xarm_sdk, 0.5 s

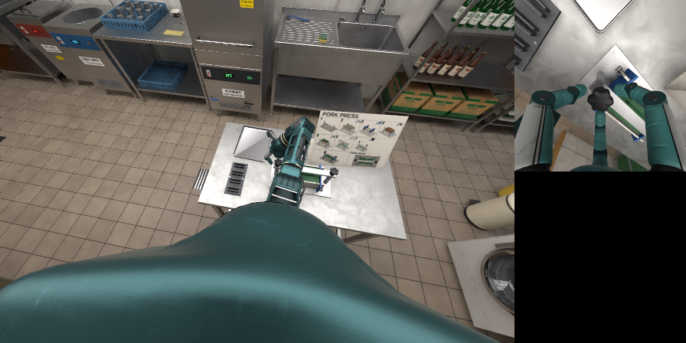R 557 -13 145, 0 1 -100, 25 -97 -1, 49, tips 0 -33 153, 29 17 153, -28 16 153. Base. Camera 96 11 865, 47 8 -88, 17 -99 0
arm.set_servo_cartesian([557.2, -12.9, 144.5, -179.7, 0.0, 14.7])
arm.set_gripper_position(281)
arm.move_thumb(0.0, -32.7, 152.5)
arm.move_index(28.6, 16.5, 152.7)
arm.move_middle(-28.1, 16.2, 152.5)
base.move(0.0, 0.0, 0.0)

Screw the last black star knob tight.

arm.set_servo_cartesian([556.8, -12.3, 144.6, -179.6, 0.1, 14.5])
arm.set_gripper_position(222)
arm.move_thumb(0.0, -27.7, 152.5)
arm.move_index(23.6, 13.5, 152.7)
arm.move_middle(-24.1, 13.2, 152.5)
base.move(-0.1, 0.0, 0.0)
